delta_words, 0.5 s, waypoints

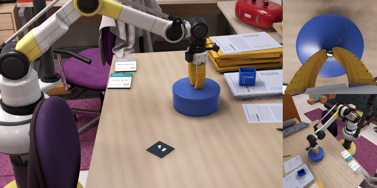R 198 915 1677, 0 100 0, 36 0 -93, 14. Camera 1007, -2 49 87, 100 3 0

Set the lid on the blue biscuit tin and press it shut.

R right 1 down 13 tipaway 0 close 14
